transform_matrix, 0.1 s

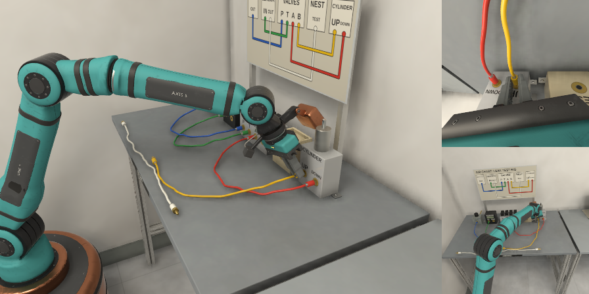R 842 -490 48, 42 -26 -87, 2 96 -27, 13. Camera 308 -1165 558, 37 81 -45, 90 -43 -4
matrix: -0.907 0.018 0.422 0.842 -0.100 0.962 -0.256 -0.490 -0.410 -0.274 -0.870 0.048; gripper: 0.013

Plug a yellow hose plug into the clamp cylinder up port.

matrix: -0.907 0.018 0.421 0.841 -0.100 0.962 -0.255 -0.490 -0.409 -0.273 -0.870 0.050; gripper: 0.032
